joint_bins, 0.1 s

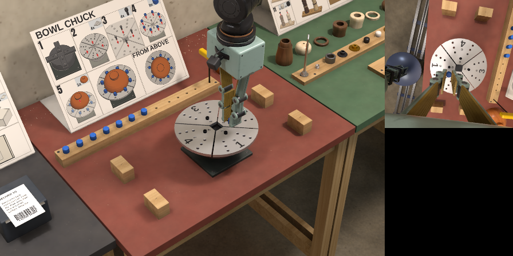R joints -32 30 126 -1 21 114, 542 321 148, 3 1 -100, 99 16 3, 17. Torso joints 155. Camera -531 977 1192, 67 -34 -65, -47 -88 -3

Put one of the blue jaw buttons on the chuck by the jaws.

128 128 132 128 124 128 15 128
